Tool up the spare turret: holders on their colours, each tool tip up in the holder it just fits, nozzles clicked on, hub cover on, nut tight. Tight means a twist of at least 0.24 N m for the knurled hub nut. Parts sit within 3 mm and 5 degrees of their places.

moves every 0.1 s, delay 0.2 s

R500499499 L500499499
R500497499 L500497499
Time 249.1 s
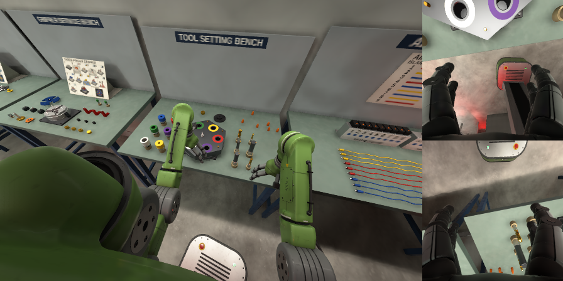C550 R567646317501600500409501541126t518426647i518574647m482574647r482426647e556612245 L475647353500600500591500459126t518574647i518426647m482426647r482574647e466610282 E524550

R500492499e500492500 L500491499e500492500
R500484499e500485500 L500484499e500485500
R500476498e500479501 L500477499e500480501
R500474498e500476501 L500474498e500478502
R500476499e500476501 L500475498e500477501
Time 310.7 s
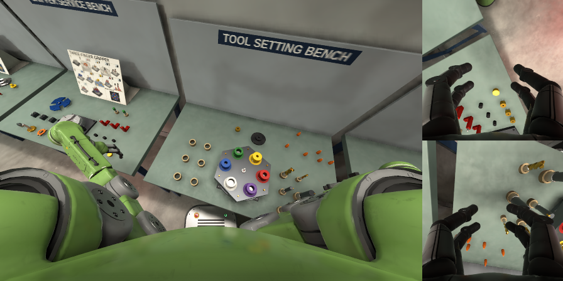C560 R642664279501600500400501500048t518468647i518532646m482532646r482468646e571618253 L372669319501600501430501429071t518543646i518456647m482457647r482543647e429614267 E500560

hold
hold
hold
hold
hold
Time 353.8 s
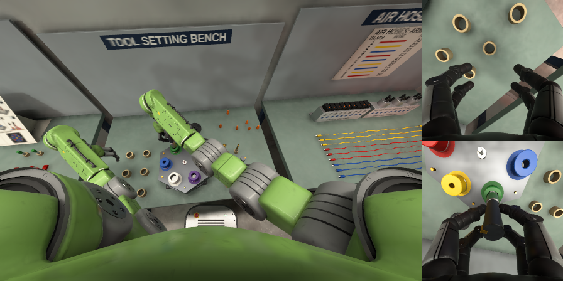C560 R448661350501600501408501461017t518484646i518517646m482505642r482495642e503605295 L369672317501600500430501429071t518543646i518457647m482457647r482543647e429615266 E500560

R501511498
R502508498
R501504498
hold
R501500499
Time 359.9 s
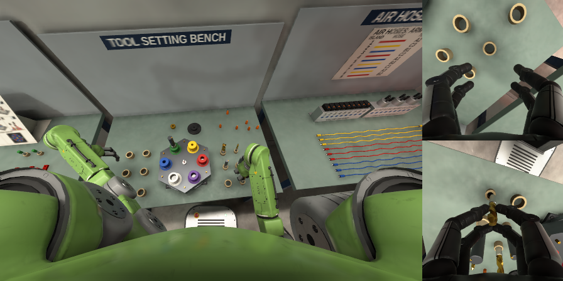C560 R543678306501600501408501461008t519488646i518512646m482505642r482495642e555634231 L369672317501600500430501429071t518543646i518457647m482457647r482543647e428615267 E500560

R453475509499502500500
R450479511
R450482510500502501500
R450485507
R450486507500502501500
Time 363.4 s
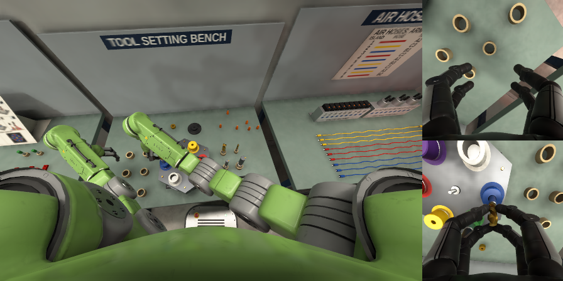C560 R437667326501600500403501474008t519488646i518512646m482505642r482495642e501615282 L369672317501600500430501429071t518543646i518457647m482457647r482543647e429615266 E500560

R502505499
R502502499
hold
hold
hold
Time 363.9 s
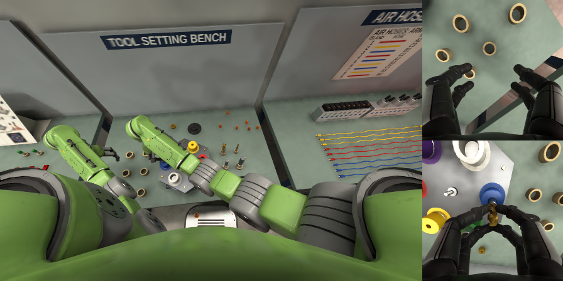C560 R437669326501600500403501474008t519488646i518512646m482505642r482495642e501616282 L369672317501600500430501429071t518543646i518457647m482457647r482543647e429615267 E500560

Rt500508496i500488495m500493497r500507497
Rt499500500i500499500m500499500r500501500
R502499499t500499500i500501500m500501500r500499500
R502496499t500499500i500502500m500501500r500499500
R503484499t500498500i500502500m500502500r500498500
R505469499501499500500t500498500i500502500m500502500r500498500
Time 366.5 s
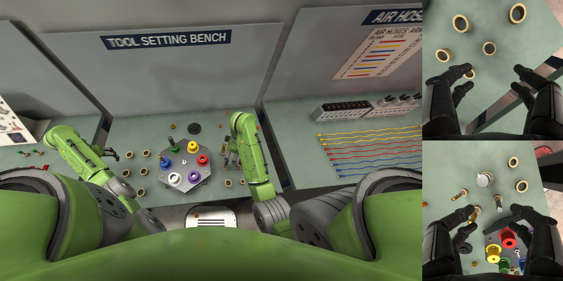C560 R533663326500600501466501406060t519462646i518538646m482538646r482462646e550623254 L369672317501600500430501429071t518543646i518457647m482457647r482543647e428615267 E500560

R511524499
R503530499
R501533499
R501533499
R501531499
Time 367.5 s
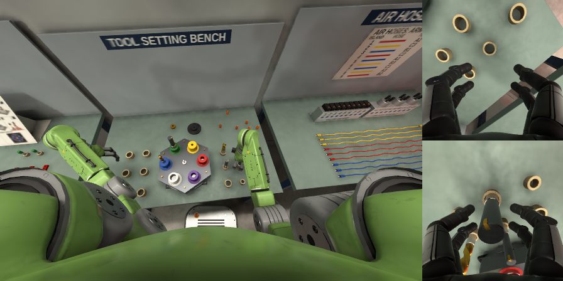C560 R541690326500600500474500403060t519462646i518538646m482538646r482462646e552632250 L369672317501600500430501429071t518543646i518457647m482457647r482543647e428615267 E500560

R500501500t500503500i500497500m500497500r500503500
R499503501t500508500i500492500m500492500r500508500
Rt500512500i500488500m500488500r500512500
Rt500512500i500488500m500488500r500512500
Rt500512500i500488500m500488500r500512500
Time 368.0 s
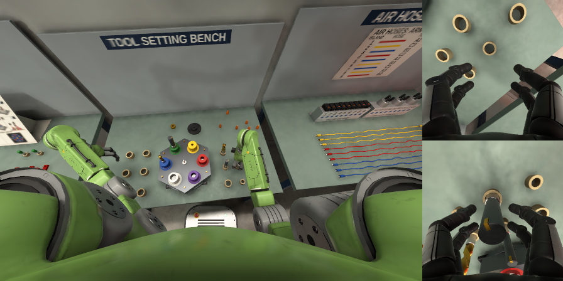C560 R541690327500600501474501403046t519469646i518532647m482532647r482469647e552633250 L369672317501600500430501429071t518543646i518457647m482457647r482543647e428615267 E500560

Rt500511500i500488500m500488500r500512500
R501500499t500511500i500488500m500488500r500512500
Rt500503500i500497500m500497500r500503500
Rt500508496i500486494m500489495r500510495
Rt500517491i500473486m500479488r500521488
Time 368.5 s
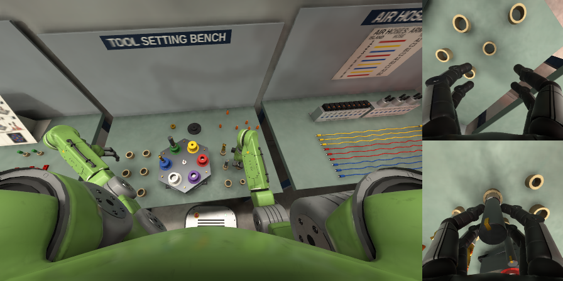C560 R541690327500600501474501403023t519481647i518521648m482516647r482484647e552633250 L369672317501600500430501429071t518543646i518457647m482457647r482543647e428615267 E500560

Rt500524487i500466481m500471483r500529483
Rm500480488r500520488
R501494499t500525488i500465482m500481490r500520490
R501484499
R498472496
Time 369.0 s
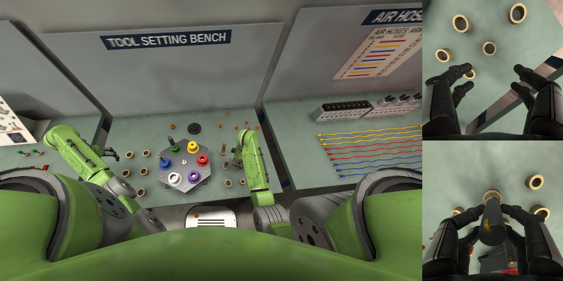C560 R541691326500600501474501403020t519482646i518519646m482505641r482495641e552633250 L369672317501600500430501429071t518543646i518457647m482457647r482543647e428615267 E500560

R493460488
R486459477
R479463469
R472470465
R465474464
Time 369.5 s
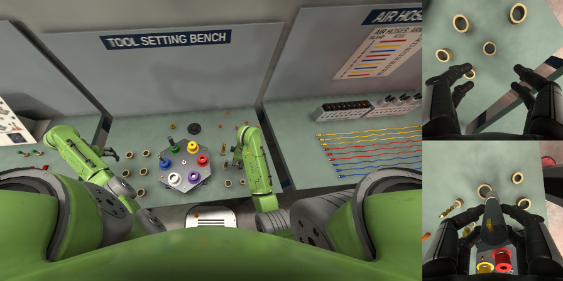C560 R535673317500600502474501403020t519482646i518519646m482506642r482495642e553627243 L369672317501600500430501429071t518543646i518457647m482457647r482543647e428615266 E500560

R459479468
R454482475
R450485482
R447487487e489491520 Le500501500
R445488492
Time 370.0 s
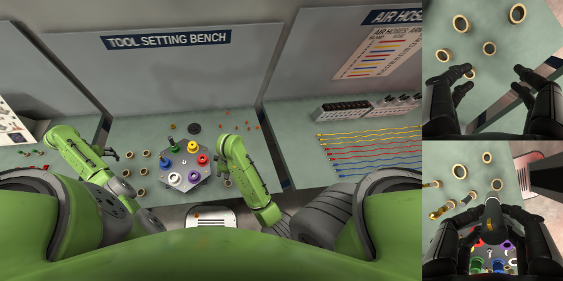C560 R515663304501600502474502403020t519483646i518519646m482506642r482495642e556624240 L369672317501600500430501429071t518543646i518457647m482457647r482543647e428615267 E500560

R444487497
R445486501
R447485504
R447485504
R446485502
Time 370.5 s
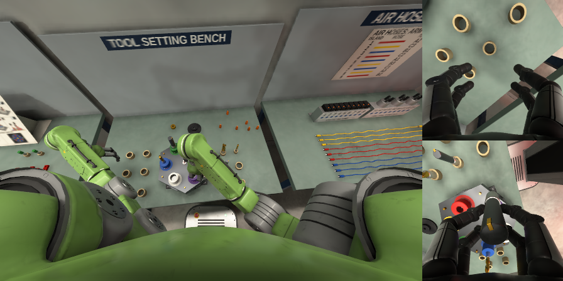C560 R486658302501600501474501403020t519483646i518519646m482506642r482495642e544622253 L369672317500600500430501429071t518543646i518457647m482457647r482543647e428616267 E500560

R446487499
R447490497
R455496495
R466503495
R480505496
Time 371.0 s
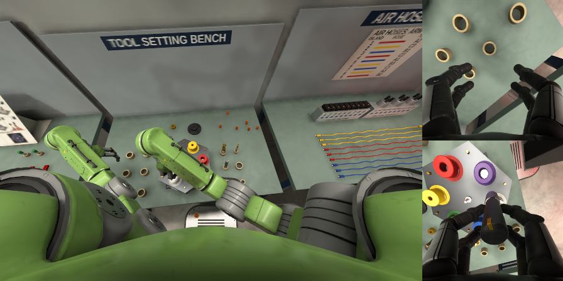C560 R457654302501600500474501403020t519483646i518519646m482506642r482495642e522617264 L369672317500600500430500429071t518543646i518456647m482457647r482543647e429616266 E500560

R492501497
hold
hold
hold
R500503500
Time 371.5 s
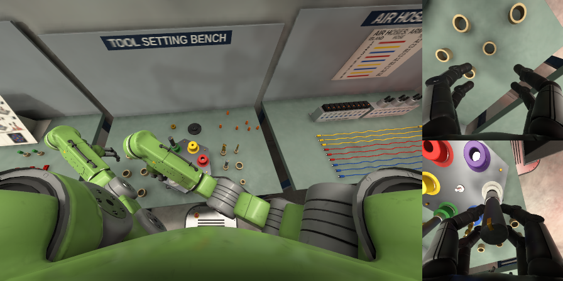C560 R449656301500600501474501403020t519483646i518519646m482506642r482495642e515618266 L369672317501600500430501429071t518543646i518457647m482457647r482543647e429616266 E500560

R499509500
R499512499
R500513499
R502514499
R502514500
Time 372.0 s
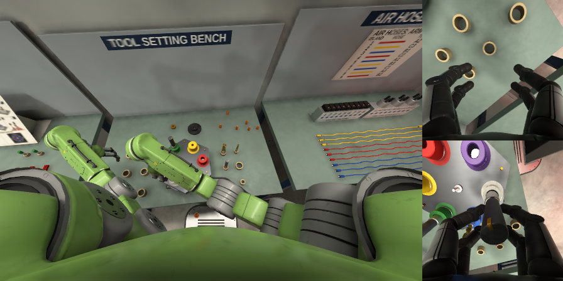C560 R449661301500600501474501403020t519483646i518519646m482506642r482495642e515620266 L369672317501600500430501429071t518543646i518457647m482457647r482543647e429616266 E500560

R502513501
R502510500t500524489i500464480m500480488
R502507499
R501504499
R501501499
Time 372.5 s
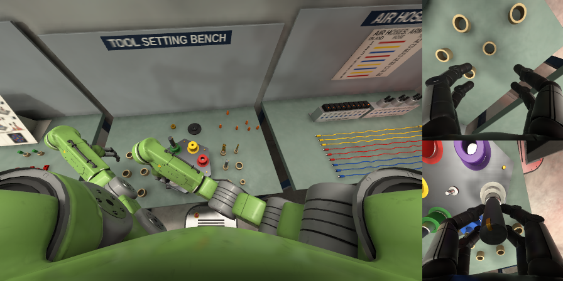C560 R449670302500600501474501403020t519483646i518519646m482506642r482495642e516625266 L369672317501600500430501429071t518543646i518457647m482457647r482543647e429616266 E500560

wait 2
R501502499t500518493i500472487m500485492r500515492
Rt500506498i500490497m500494498r500505498
R501500498t500499500i500500501m500501500r500499500
R501497499t500499500i500501500m500501500r500499500
R501485499t500499500i500502500m500502500r500499500
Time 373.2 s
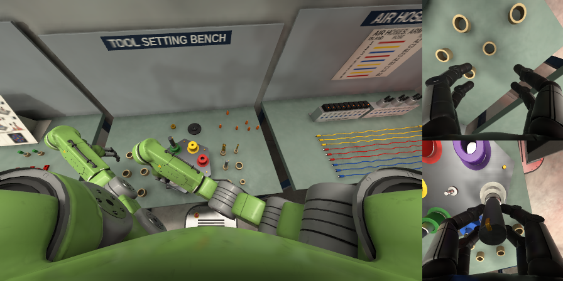C560 R449670302500600501474501403021t519482646i518519646m482506642r482495642e516624266 L369672317501600500430501429071t518543646i518457647m482457647r482543647e429616267 E500560

R501471499t500499500m500502500r500498500
R503460500t500494500i500505500m500508501r500492501
R506456502t500488500i500511500m500518503r500481503
R516464509t500484500i500517499m500524503r500475503
R528477516i500512500m500521503r500478503
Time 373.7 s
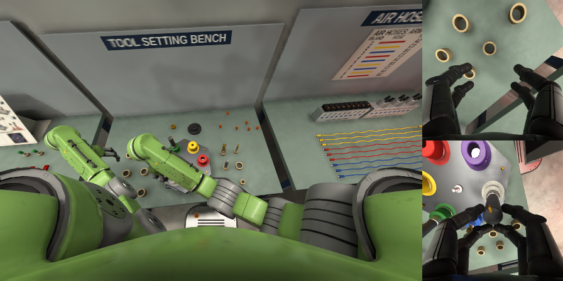C560 R450657302500600501474501403031t519477646i518524647m482512643r482489643e515617267 L369672317501600500430501429071t518543646i518457647m482457647r482543647e429616267 E500560

R539491524t499494500i500506500
R545501529i500501500m500507501r500493501
R547508531
R547513531
R545515531r500499500
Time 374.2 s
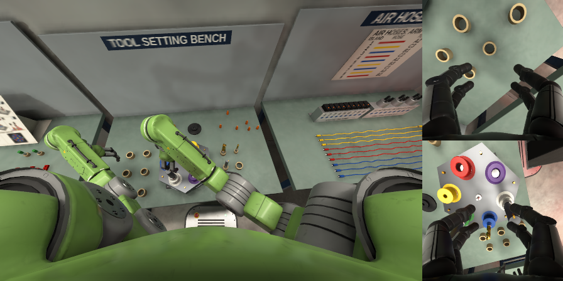C560 R465649313499600501474501403058t518463646i518537647m482535646r482465646e523614268 L369672317501600500430501429071t518543646i518457647m482457647r482543647e429616267 E500560

R543516529
R543517528
R544518528
R544518528
R544518527
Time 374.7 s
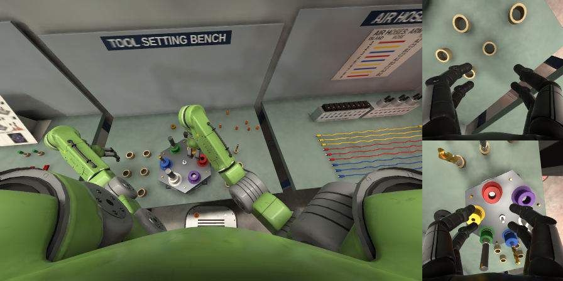C560 R491658331500600500474500403058t518463646i518537647m482536647r482463647e535620271 L369672317501600500430501429071t518543646i518457647m482457647r482543647e429616267 E500560

R544517527
R543515526
R534516521
R524517514
R513510507
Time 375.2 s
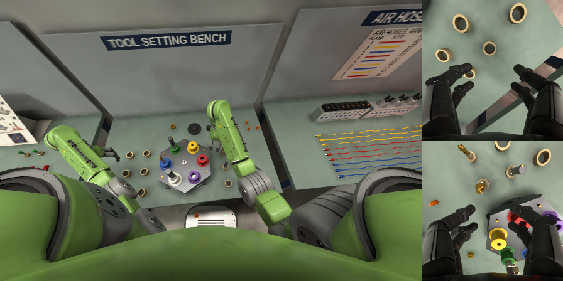C560 R514668346500600500474500403058t518463646i518537647m482536647r482463647e542623276 L369672317501600500430501429071t518543646i518457647m482457647r482543647e428616266 E500560

hold
hold
hold
R499510498
R498522498
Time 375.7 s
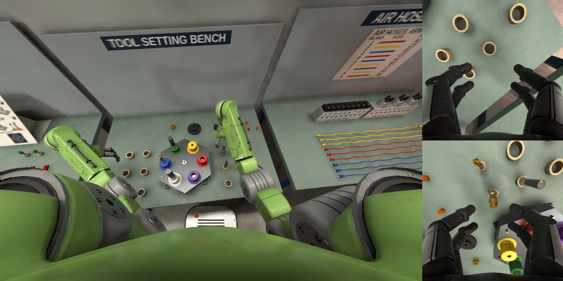C560 R518672349500600501474501403058t518463646i518537647m482536647r482463647e542624277 L369672317501600500430501429071t518543646i518457647m482457647r482543647e428616266 E500560

R499530498
R500533499
R500530499
R500524499
R501513499
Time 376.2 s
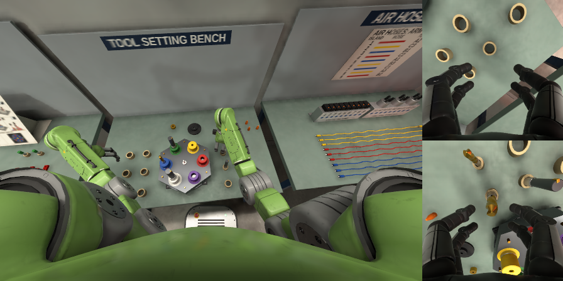C560 R517684349500600500474500403058t518463646i518537647m482536647r482463647e542628276 L369672317501600500430501429071t518543646i518457647m482457647r482543647e428616266 E500560

R501504499
hold
hold
R502500499t500503500i500497500m500497500r500503500
R503501499t500508500i500492500m500492500r500508500
Rt500512500i500488500m500488500r500512500
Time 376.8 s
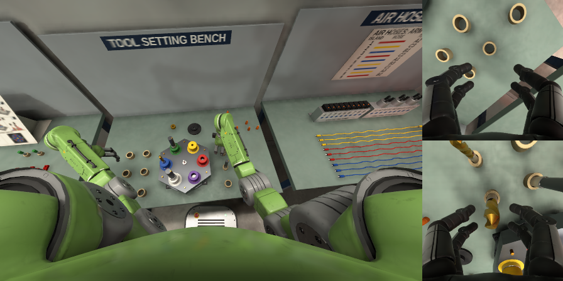C560 R517691349500600501474501403058t518463646i518537647m482536647r482463647e542630276 L369672317501600500430501429071t518543646i518457647m482457647r482543647e428616266 E500560

Rt500512500i500488500m500488500r500512500
Rt500512500i500488500m500488500r500512500
Rt500512500i500488500m500488500r500512500
Rt500512500i500488500m500488500r500512500
Rt500503499i500495499m500495499r500505499
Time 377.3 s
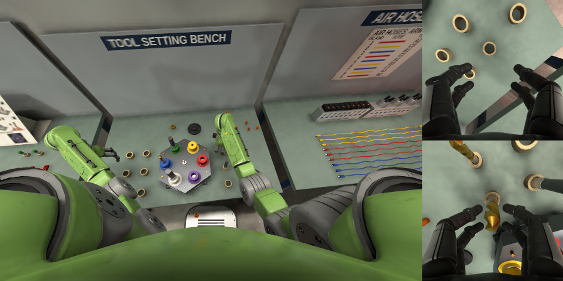C560 R518691349500600501474501403026t518479647i518522647m482522647r482478647e543630275 L369672317501600500430501429071t518543646i518457647m482457647r482543647e428616266 E500560

Rt500507496i500487494m500489495r500511495
Rt500515492i500476488m500480489r500520489
R501498499t500521489i500472484m500476486r500524486
R501489499i500473486m500483490r500517490
R500477499t501522490i500471486m500482491r500518491
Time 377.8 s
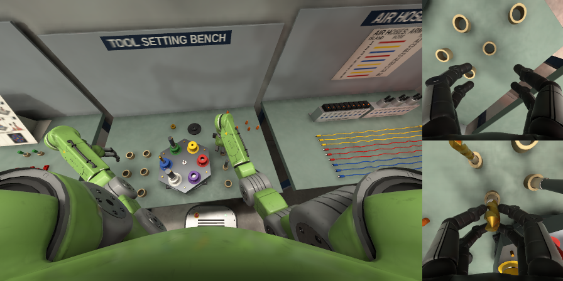C560 R518691349500600501474501403016t518484646i518516646m482507643r482493643e543631275 L369672317501600500430501429071t518543646i518457647m482457647r482543647e428616266 E500560

R498464496
R494454490
R486452482i500470485
R477456475
R470465469
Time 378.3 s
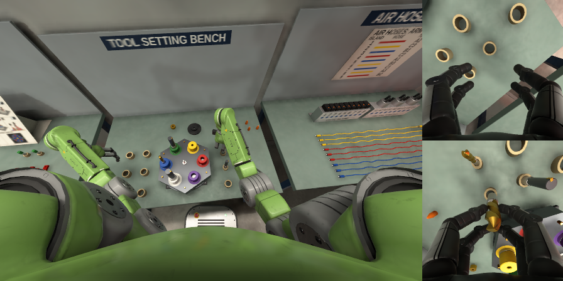C560 R516678347500600501474501403015t519485646i518516646m482505642r482495642e542627274 L369672317501600500430501429071t518543646i518457647m482457647r482543647e428616266 E500560

R466472465
R465478463e493488486 Le500501501
R465483461
R464485460
R463487460
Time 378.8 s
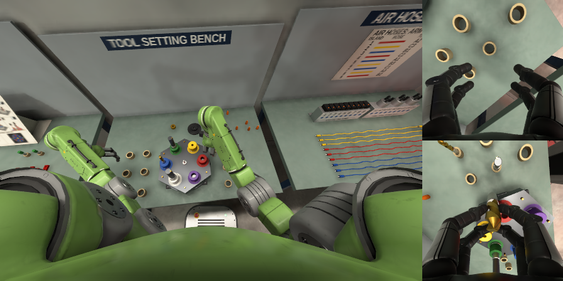C560 R500660331500600502474502403015t519485646i518516646m482505642r482495642e539622267 L369673317501600500430501429071t518543646i518457647m482457647r482543647e428617267 E500560

R462489460
R464493462
R472500469
R481505478
R491504488
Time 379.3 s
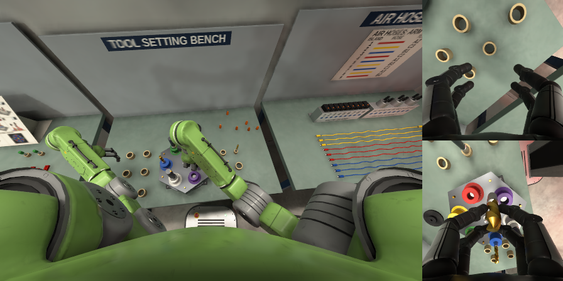C560 R479655308501600501474502403015t519485646i518516646m482505642r482495642e534620261 L369673317501600500430501429071t518543646i518457647m482457647r482543647e429617267 E500560

hold
Rt499520490i501470484m500482490
Ri501470484
R501500499i502470485
R500504499t500520491i502470485
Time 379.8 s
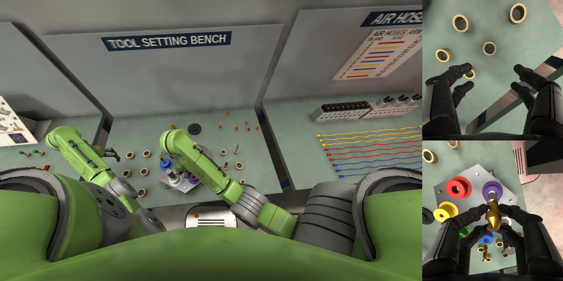C560 R475657304500600501474501403015t519485646i518516646m482505642r482495642e534622260 L369673317501600500430501429071t518543646i518457647m482457647r482543647e429617267 E500560

R500509499i502470485
R500512499i502470484e500505499
R500513499i502470484e502503498
R502514499i502470484e503502497
R503515499i502470484e505504497
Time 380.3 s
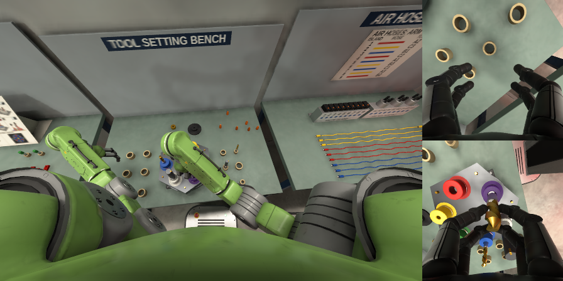C560 R474662304500600501474501403015t518485646i518516646m482505642r482495642e534624260 L369673317501600500430501429071t518543646i518457647m482457647r482543647e429618267 E500560

R503514499i502470484
R502512499i502470484
R501508499i502470484
R501505499i502470484
Ri502470484
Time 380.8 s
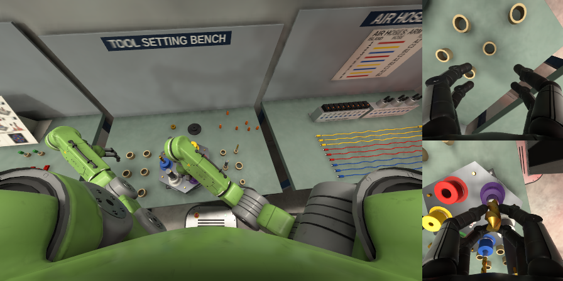C560 R475669304500600501474501403015t518485646i518516646m482505642r482495642e535626259 L369673317501600500430501429071t518543646i518457647m482457647r482543647e429617267 E500560

R502500499i502470485
Ri502470485
Ri502470485
R501501499t500516493i501477490m500486493r500514493
Rt500505498i501492497m500495498r500505498
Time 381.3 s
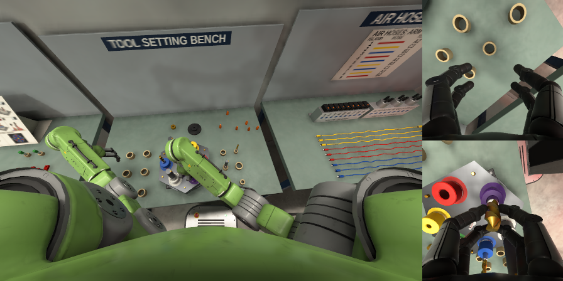C560 R475671305500600501474501403015t518485646i518516646m482505642r482495642e535627259 L369673317501600500430501429071t518543646i518457647m482457647r482543647e429617267 E500560

R501500499t500499500i500501500m500501500r500499500
R501499499t500499500i500501500m500501500r500499500
R501496499t500498500i500501500m500502500r500498500
R501484499t500498500i500502500m500502500r500498500
R502471499t500494500i500505500m500508501r500492501
R504462500t500490500i500511500m500516502r500484502
R508458504i500509500m500516503r500484503
R518466512i500505500m500513502r500487502
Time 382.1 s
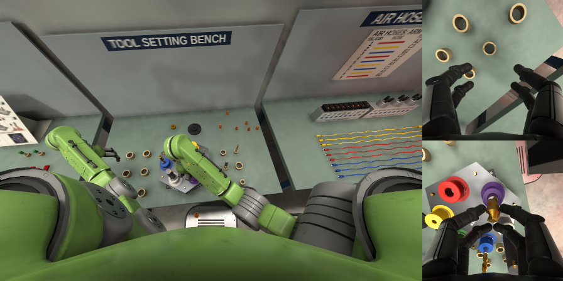C560 R476662304500600501474501403026t518479646i518521646m482511643r482488643e535621259 L369673317501600500430501429071t518543646i518457647m482457647r482543647e429617267 E500560

R528478520
R536492525m500504501r500496501e513484501 Le500501500
R540504528
R541511529
R541515528m500501500
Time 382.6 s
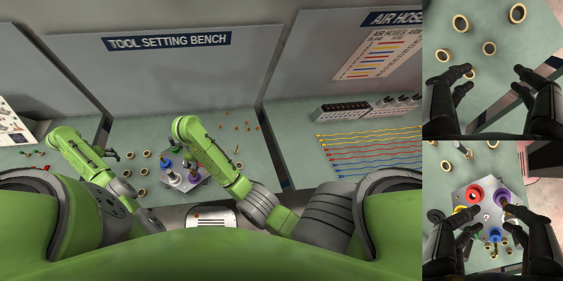C560 R489651314500600501474500403040t518472646i518528647m482527646r482473646e540613261 L369674317501600500430501429071t518543646i518457647m482457647r482543647e428619267 E500560

R540517527
R539519527e508506505 Le500501500
R539520528
R539520528
R539520528
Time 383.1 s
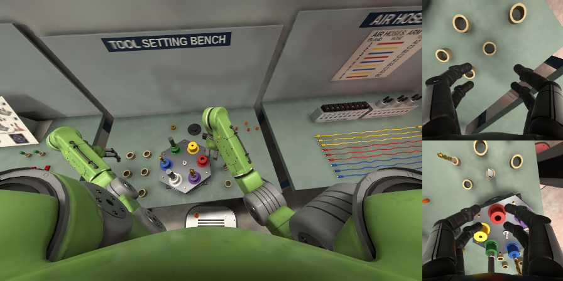C560 R510660330500600500474500403040t518472646i518528647m482528646r482472647e544617264 L369674317501600500430501429071t518543646i518457647m482457647r482543647e428619267 E500560

R539521528
R539522528
R538522527
R531520522
R521518515
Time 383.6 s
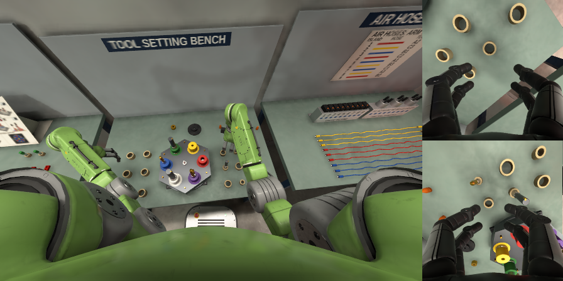C560 R529671344500600500474500403040t518472646i518528647m482528646r482472647e547620270 L369674317501600500430501429071t518543646i518457647m482457647r482543647e428619267 E500560

R511511507
hold
hold
hold
R500507498
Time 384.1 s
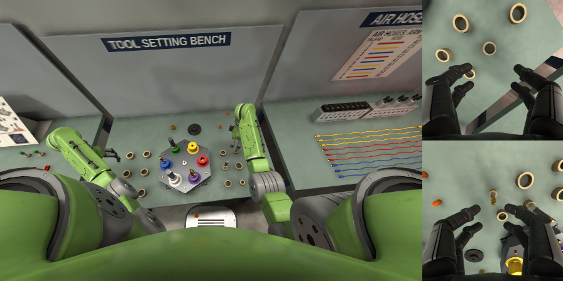C560 R539678352500600500474500403040t518472646i518528647m482528646r482472647e549622275 L369674317501600500430501429071t518543646i518457647m482457647r482543647e428619266 E500560

R500516497
R501522498
R502525499
R502523498
R501517498
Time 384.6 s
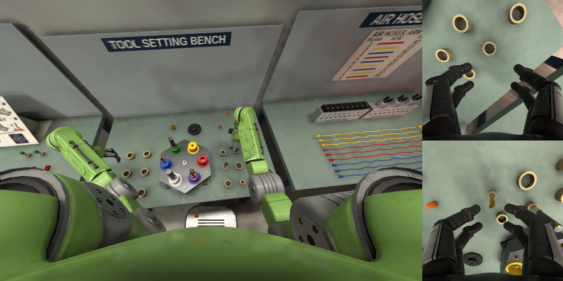C560 R538686351500600500474501403040t518472646i518528647m482528646r482472647e549625275 L369674317501600500430501429071t518543646i518457647m482457647r482543647e428619267 E500560

R500509498
hold
hold
hold
Rt500502500i500497500m500497500r500503500
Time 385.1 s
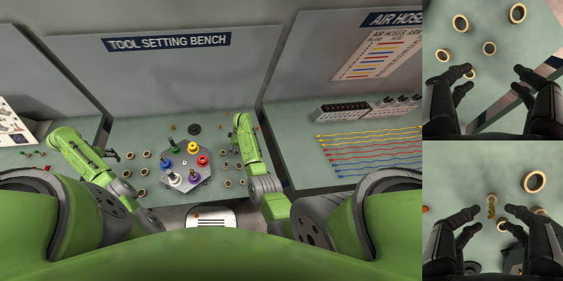C560 R538692351500600501474501403040t518472646i518528647m482528646r482472647e549626274 L369674317501600500430501429071t518543646i518457647m482457647r482543647e428619266 E500560

R502500500t500508500i500492500m500492500r500508500
Rt500511500i500488500m500488500r500512500
Rt500511500i500488500m500488500r500512500
Rt500511500i500488500m500488500r500511500
Rt500503499i500495498m500495498r500506498
Rt500501500i500498500m500499500r500502500
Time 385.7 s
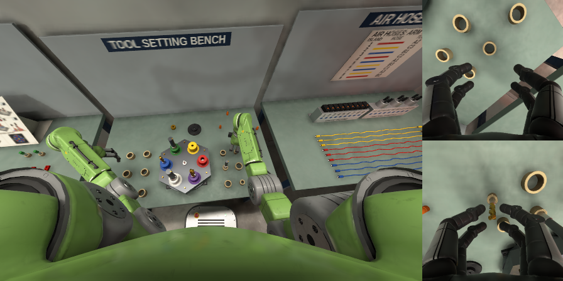C560 R539692351500600501474501403017t518484646i518517647m482516647r482484647e549626274 L369674317501600500430501429071t518543646i518457647m482457647r482543647e428619267 E500560

Rt500501500i500499500m500499500r500501500
Rt500506499i500492498m500492498r500507498
Rt500510496i500485494m500485494r500515494
R500498499t500499500i500501500m500498500r500503500
R500491499m500500502r500500502
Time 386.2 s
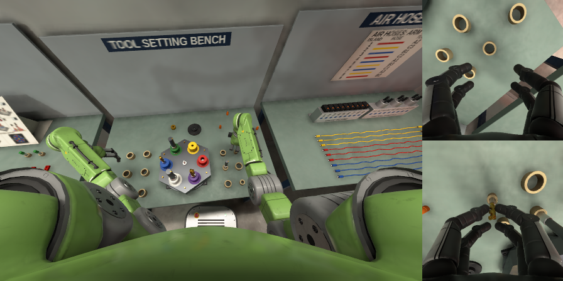C560 R539693351500600501474501403006t518488646i518511646m482507644r482493644e549626274 L369674317501600500430501429071t518543646i518457647m482457647r482543647e428619267 E500560

R500481499r500501502
R496472498m500497501r500503501
R489467497t500501500i500498500m500499500r500501500
R476467498t500506498i500491497m500492496r500508496
R464469499t500511496i500484493m500485492r500515492
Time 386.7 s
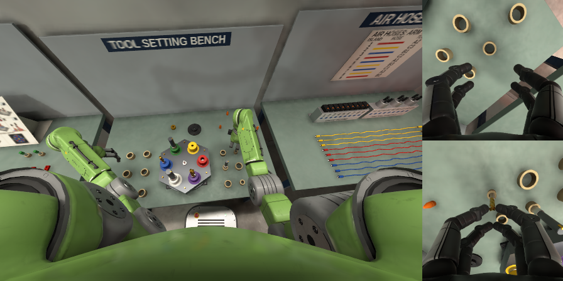C560 R536681350500600501474501403010t518487646i518513646m482507647r482493647e548623274 L369674317501600500430501429071t518543646i518457647m482457647r482543647e428619267 E500560

R458474499t500500501i500500501m500498500r500502500
R456479499t500501502i500500503m500498501
R454482499
R453482498t500504501i500497501
R454484497t500502499i500497499m500495498r500505498
